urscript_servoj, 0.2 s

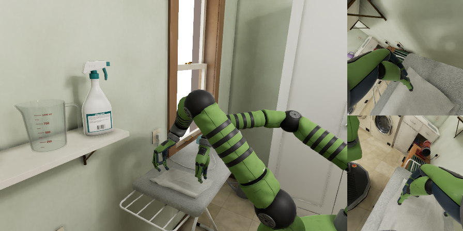R joints -29 71 47 67 -28 65 -61, 405 342 941, 5 -8 -100, -69 72 -9, 10, tips 17 23 147, 15 62 144, 6 34 82. L joints 31 24 23 101 -67 82 123, 532 511 939, -11 -2 -99, 25 -97 -1, 15, tips 17 -19 147, 15 -62 143, 6 -35 79. Torso joints 406. Camera -413 670 1487, 94 -21 -27, -21 -98 1
servoj([-0.5116, 1.2477, 0.8285, 1.1669, -0.4837, 1.1387, -1.0701]) # right
rq_move(234) # right
set_thumb([0.017, 0.023, 0.147]) # right
set_index([0.015, 0.062, 0.144]) # right
set_middle([0.006, 0.034, 0.082]) # right
servoj([0.5348, 0.4205, 0.3976, 1.7645, -1.1640, 1.4305, 2.1439]) # left
rq_move(222) # left
set_thumb([0.017, -0.019, 0.147]) # left
set_index([0.015, -0.062, 0.143]) # left
set_middle([0.006, -0.035, 0.079]) # left
set_torso([0.406])

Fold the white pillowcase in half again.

servoj([-0.5327, 1.3178, 0.8115, 1.0932, -0.5055, 1.1423, -1.1263]) # right
rq_move(235) # right
set_thumb([0.016, 0.020, 0.146]) # right
set_index([0.015, 0.061, 0.144]) # right
servoj([0.5655, 0.4172, 0.3801, 1.7261, -1.0864, 1.4512, 2.2559]) # left
rq_move(223) # left
set_thumb([0.015, -0.019, 0.147]) # left
set_index([0.015, -0.063, 0.143]) # left
set_middle([0.006, -0.034, 0.080]) # left
